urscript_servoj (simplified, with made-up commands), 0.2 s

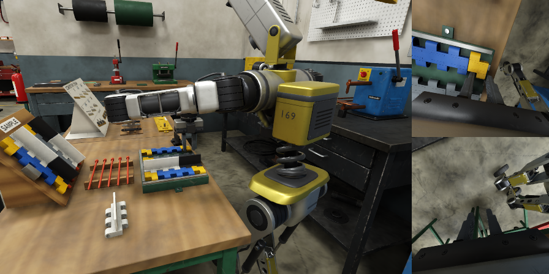R joints 85 64 -72 138 -81 101 9, 291 -215 153, 0 0 -100, -91 41 0, 28. L joints 76 53 -87 132 79 -90 59, 314 167 51, -1 0 -100, -34 -94 1, 26. Torso joints 408. Base. Camera -410 651 412, 74 -58 -34, -61 -79 2
right: servoj([1.4814, 1.1185, -1.2536, 2.4142, -1.4204, 1.7581, 0.1583])
right: rq_move(191)
left: servoj([1.3230, 0.9201, -1.5139, 2.3009, 1.3713, -1.5631, 1.0304])
left: rq_move(194)
set_torso([0.408])
set_base([0.000, 0.000, 0.0000])

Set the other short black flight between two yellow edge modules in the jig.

left: servoj([1.3397, 0.9218, -1.4980, 2.3049, 1.3982, -1.5783, 1.0306])
